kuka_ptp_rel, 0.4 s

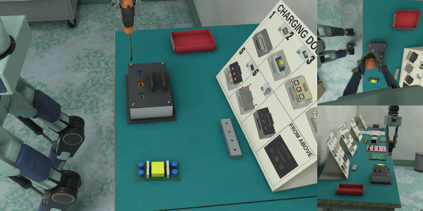R joints 43 7 53 115 -7 61 -95, 414 37 263, 0 -1 -100, 95 31 0, 31. Torso joints 355. Base. Camera 435 -707 687, 6 67 -74, 100 -8 0

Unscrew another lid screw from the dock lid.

PTP_REL {A1 -2.59, A2 -1.55, A3 -7.65, A4 -0.68, A5 2.20, A6 1.02, A7 41.91}
GRIP(0.3)
